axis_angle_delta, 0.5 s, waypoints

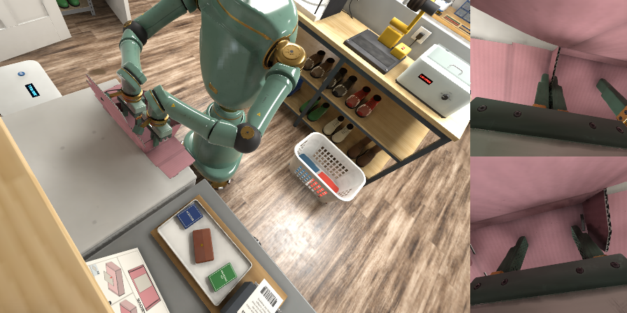R 522 -54 16, 20 1 -98, 5 -100 0, 76. L 509 94 38, 17 1 -99, 3 -100 0, 3. Base. Camera 716 534 785, -48 -24 -85, -72 66 22

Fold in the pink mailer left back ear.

right position: 0.1 -0.2 -1.4; rotation: -0.60 0.65 -0.47 1.3; gripper: 7.6
left position: -0.3 -0.2 -1.2; rotation: -0.14 0.54 0.83 1.8; gripper: 0.3
base: 0.0 0.0 0.0
